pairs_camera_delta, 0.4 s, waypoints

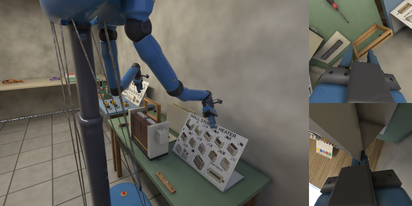R 359 143 990, 4 86 -51, 73 32 60, 7. L -132 -120 1504, 12 82 56, 28 -57 77, 46. Base. Camera 708, 0 -95 -32

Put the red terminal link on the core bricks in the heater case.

R: position x=+48 y=+21 z=-68 rotation rx=-0.7 ry=-0.1 rz=+0.4 grip=-7 | L: position x=+0 y=+0 z=+0 | base forward=+0 left=+0 turn_left=+0.0
